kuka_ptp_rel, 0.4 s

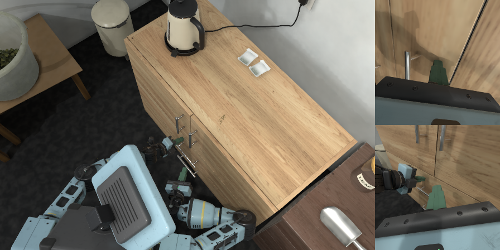R joints 100 54 -94 141 -25 -96 -103, 547 -227 240, 96 -14 -26, -5 -95 32, 0. L joints 110 -5 -93 52 11 -17 -27, 739 -180 134, 64 -64 -42, 30 -30 91, 0. Torso joints 55. Camera 121 -319 1767, 39 7 -92, 12 -99 -2

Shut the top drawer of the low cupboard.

R: GRIP(15.4)
L: PTP_REL {A1 -1.27, A2 4.58, A3 1.62, A4 8.67, A5 -2.54, A6 -4.16, A7 0.42}
L: GRIP(0.3)
